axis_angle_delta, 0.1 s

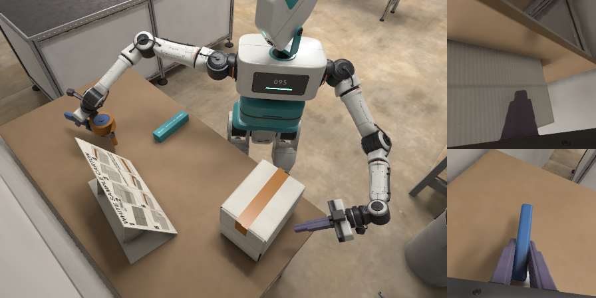R 135 -875 854, -20 -57 -80, -94 33 0, 22. L 607 82 906, 8 -89 -44, 100 9 1, 0. Base. Camera 1043 -170 1853, -63 -2 -78, -7 100 3

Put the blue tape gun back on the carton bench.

right position: -0.4 -1.2 -3.3; rotation: 0.00 0.00 -1.00 3.5; gripper: 0.0
left position: 0.0 0.0 0.0; rotation: -0.78 0.57 -0.24 0.1; gripper: 0.0
base: 0.0 0.0 0.0
